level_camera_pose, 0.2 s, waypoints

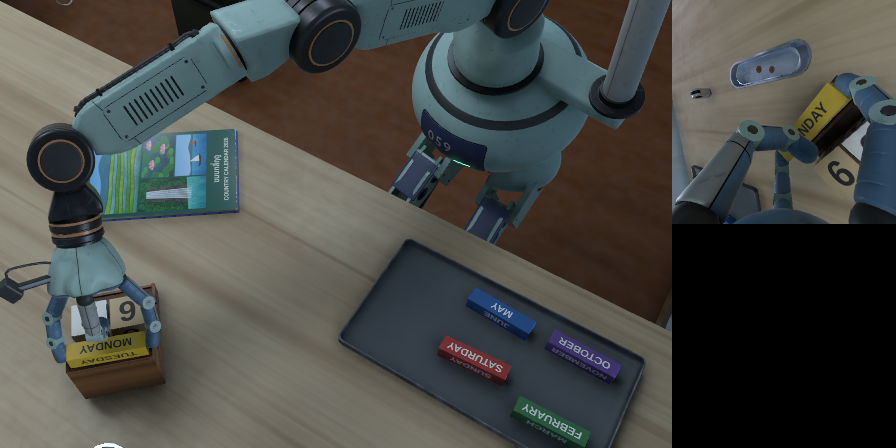R -291 836 393, 10 78 -62, -17 63 76, 83, tips 0 23 109, 56 29 148, -55 29 148. Base. Camera 967, 0 82 58, 100 0 0
R427709348510578438483563576083t500500500i500500500m500500500 B500500500

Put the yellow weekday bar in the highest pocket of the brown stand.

R427710349513575435485566574068i488498501m512499501
